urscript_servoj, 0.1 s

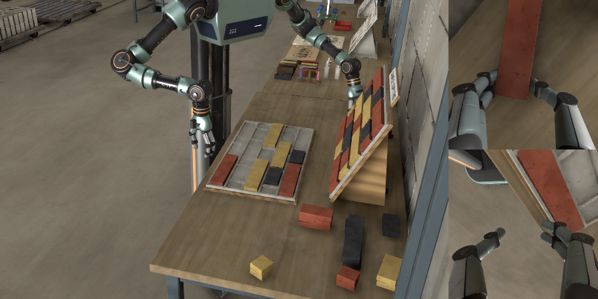R joints -29 49 125 42 -87 25, 286 -359 954, 0 0 -100, 100 1 0, 59, tips 0 -39 145, 12 37 146, -12 38 146. L joints -23 51 94 52 -45 73, 404 480 887, 41 -5 -91, -30 -95 -8, 43, tips 0 16 145, 12 -45 149, -12 -45 151. Torso joints 879. Base. Camera 1508 -1291 1791, -67 57 -48, 65 76 0
servoj([-0.5022, 0.8553, 2.1877, 0.7282, -1.5118, 0.4438]) # right
rq_move(136) # right
set_thumb([0.000, -0.039, 0.145]) # right
set_index([0.012, 0.037, 0.146]) # right
set_middle([-0.012, 0.038, 0.146]) # right
servoj([-0.4049, 0.8826, 1.6402, 0.9011, -0.7821, 1.2810]) # left
rq_move(168) # left
set_thumb([0.000, 0.016, 0.145]) # left
set_index([0.012, -0.045, 0.149]) # left
set_middle([-0.012, -0.045, 0.151]) # left
set_torso([0.879])
set_base([0.000, 0.000, 0.0000])

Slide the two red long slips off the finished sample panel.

servoj([-0.5036, 0.8570, 2.1883, 0.7288, -1.5098, 0.4451]) # right
rq_move(135) # right
set_index([0.012, 0.038, 0.146]) # right
servoj([-0.5023, 0.8841, 1.7578, 0.7222, -0.7703, 1.5864]) # left
rq_move(198) # left
set_thumb([0.000, 0.000, 0.138]) # left
set_index([0.012, -0.025, 0.147]) # left
set_middle([-0.012, -0.031, 0.150]) # left
set_base([0.000, 0.000, -0.0005])
